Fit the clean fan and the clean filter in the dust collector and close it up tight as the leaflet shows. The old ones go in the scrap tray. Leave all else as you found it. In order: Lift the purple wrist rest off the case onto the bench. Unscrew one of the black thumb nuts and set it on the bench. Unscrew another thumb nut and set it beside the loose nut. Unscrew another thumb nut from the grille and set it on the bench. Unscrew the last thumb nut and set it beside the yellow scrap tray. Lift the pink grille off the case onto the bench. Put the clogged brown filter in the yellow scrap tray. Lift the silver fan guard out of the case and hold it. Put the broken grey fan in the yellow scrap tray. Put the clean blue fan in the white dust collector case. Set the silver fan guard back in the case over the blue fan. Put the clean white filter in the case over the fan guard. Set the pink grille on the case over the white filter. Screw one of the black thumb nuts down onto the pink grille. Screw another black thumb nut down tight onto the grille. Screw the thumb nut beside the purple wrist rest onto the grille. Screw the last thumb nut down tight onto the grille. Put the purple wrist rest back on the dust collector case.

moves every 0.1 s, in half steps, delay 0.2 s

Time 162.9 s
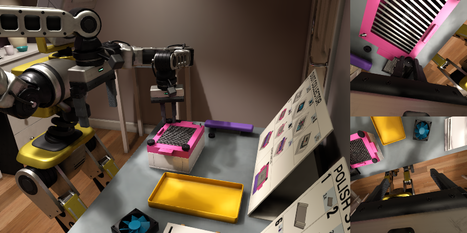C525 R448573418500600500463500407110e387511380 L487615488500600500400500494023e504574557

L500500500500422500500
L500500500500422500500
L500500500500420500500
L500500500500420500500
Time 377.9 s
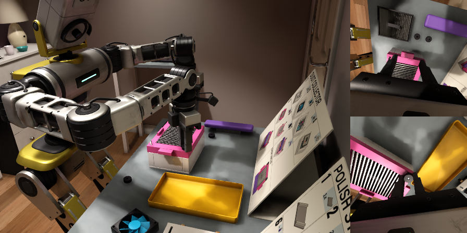C525 R500614442500600500540500409023e452566389 L504604489500600500593500464058e503564560

hold
hold
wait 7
R500500500500506500500
R500500500500528500500
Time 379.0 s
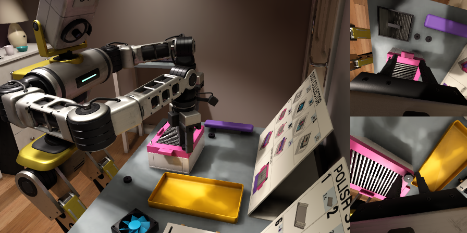C525 R500614442500600500540500409036e452566389 L504604489500600500593500464058e503564560

R500500500500550500500
R500500500500560500500
R500500500500562500500
R500500500500562500500
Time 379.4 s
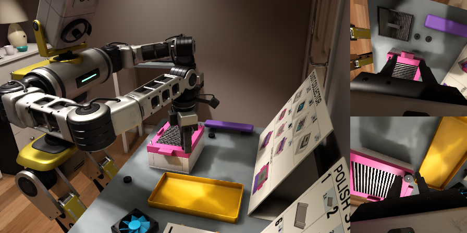C525 R500614442500600500516500401036e452566389 L504604489500600500593500464058e503564560

R500500500500562500500
R500500500500560500500
R500500500500560500500
R500500500500562500500
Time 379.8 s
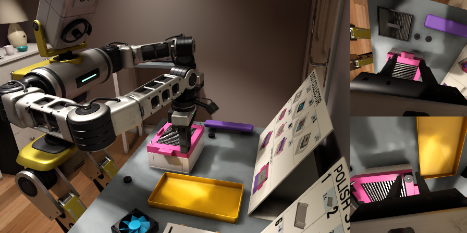C525 R500614442500600500469500405036e452566388 L504604489500600500593500464058e503564560

R500500500500562500500
R500500500500562500500
R500500500500560500500
R500500500500560500500
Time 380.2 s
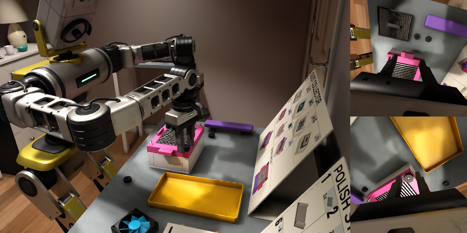C525 R500614442500600500434500425036e452566388 L504604489500600500593500464058e503564560

R500500500500562500500
R500500500500562500500
R500500500500560500500
R500500500500560500500
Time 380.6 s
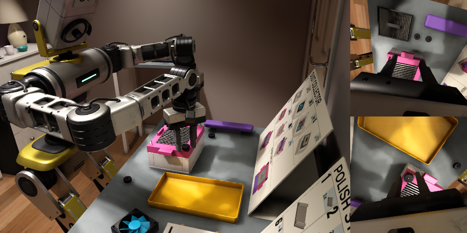C525 R500614442500600500405500468036e452566388 L504604489500600500593500464058e503564560

R500500500500562500500
R500500500500562500500
R500500500500562500500
R500500500500562500500
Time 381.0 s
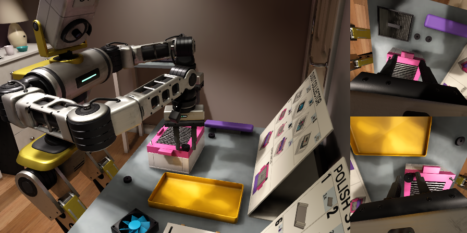C525 R500614442500600500401500514036e452566388 L504604489500600500593500464058e503564560

R500500500500560500500
R500500500500560500500
R500500500500562500500
R500500500500562500500
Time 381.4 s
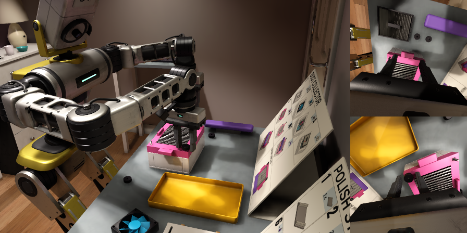C525 R500614442500600500417500556036e452566388 L504604489500600500593500464058e503564560

R499500502500560500500
R499500502500554500500
R500500500500534500500
hold
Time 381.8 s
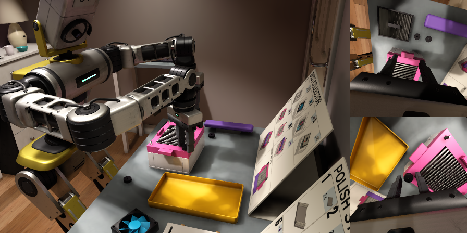C525 R500614442500600500451500587036e452566388 L504604489500600500593500464058e503564560

hold
hold
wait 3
R500500500500500500496
hold
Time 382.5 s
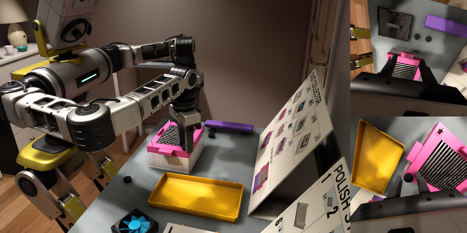C525 R500614442500600500460500591036e452566388 L504604489500600500593500464058e503564560

R500500500500500500496
hold
R500500500500500500496
hold
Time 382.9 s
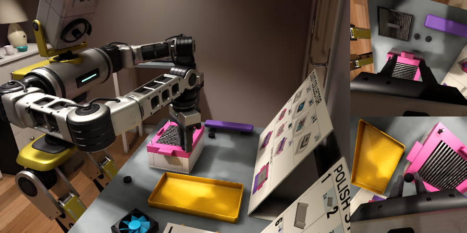C525 R500614442500600500460500592028e452566388 L504604489500600500593500464058e503564560

R500500500500500500496
hold
R500500500500500500496
hold
hold
R500500500500500500505
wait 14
R500500500500492500500
R500500500500464500500
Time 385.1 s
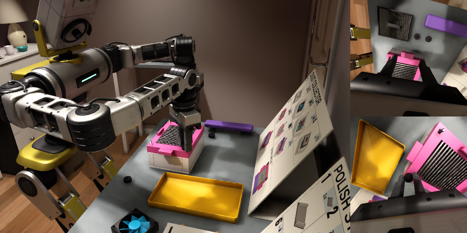C525 R500614442500600500460500592023e452566388 L504604489500600500593500464058e503564560

R500500500500434500500
R500500500500422500500
R500500500500422500500
R500500500500422500500
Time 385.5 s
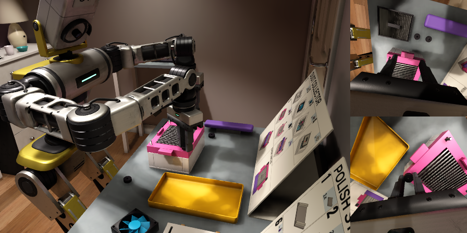C525 R500614442500600500437500578023e452566388 L504604489500600500593500464058e503564560

R500500500501420498500
R500500500501420498500
R500500500500420500500
R500500500500422500500
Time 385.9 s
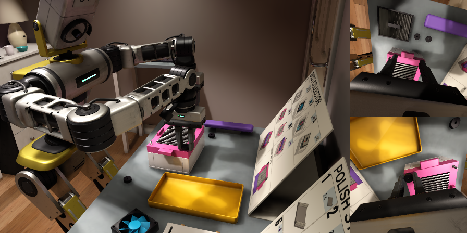C525 R500614442500600501404500529023e452566388 L504604489500600500593500464058e503564560

R500500500500422500500
R500500500500420500500
R500500500500420500500
R500500500500420500500
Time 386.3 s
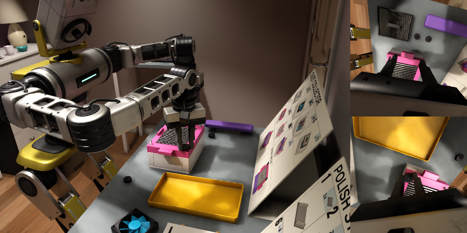C525 R500614442500600501404500471023e452566388 L504604489500600500593500464058e503564560

R500500500500420500500
R500500500500422500500
R500500500500422500500
R500500500500420500500
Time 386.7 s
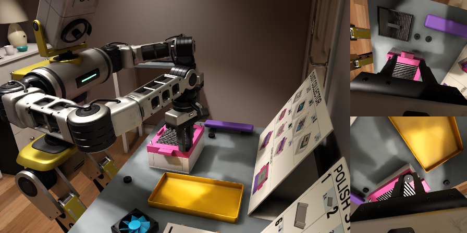C525 R500614442499600500438500422023e452566389 L504604489500600500593500464058e503564560

R500500500501420498500
R500500500501422498500
R500500500500422500500
R500500500500428500500
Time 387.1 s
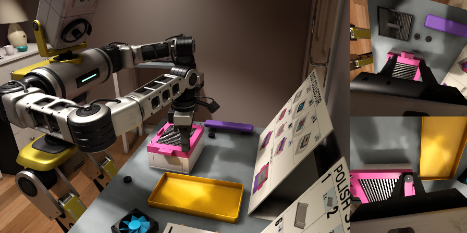C525 R500614442500600500493500400023e452566389 L504604489500600500593500464058e503564560

R500500500500456500500
hold
hold
R500500500500500500500
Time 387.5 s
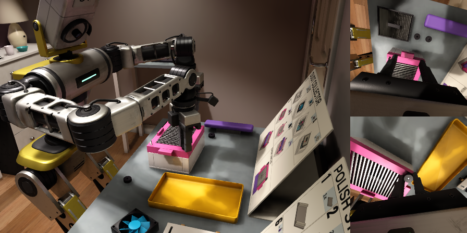C525 R500614442500600500540500408023e452567389 L504604489500600500593500464058e503564560

hold
R500498500
hold
hold
hold
R500500500
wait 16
R500500500500500500514
hold
hold
hold
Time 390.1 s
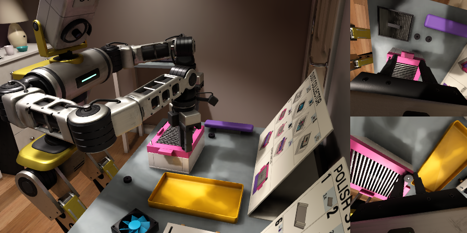C525 R500614442500600500541500409025e452567389 L504604489500600500593500464058e503564560

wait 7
R500500500500512500500
R500500500500536500500
R500500500500554500500
R500500500500560500500
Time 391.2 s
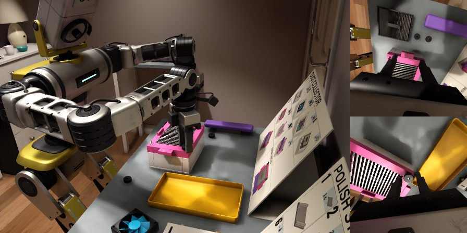C525 R500614442500600500534500406037e452567389 L504604489500600500593500464058e503564560

R500500500500562500500
R500500500500562500500
R500500500500562500500
R500500500500560500500
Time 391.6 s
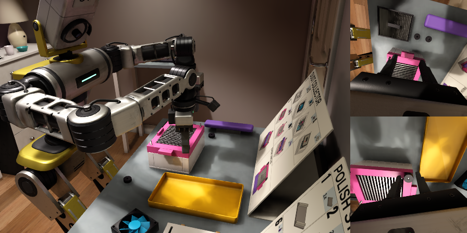C525 R500614442500600500489500401037e452567389 L504604489500600500593500464058e503564560

R500500500500560500500
R500500500500562500500
R500500500500562500500
R500500500500562500500
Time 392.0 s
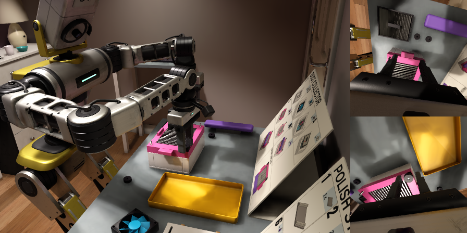C525 R500614442500600500446500416037e452567389 L504604489500600500593500464058e503564560

R500500500500562500500
R500500500500560500500
R500500500500560500500
R500500500500562500500
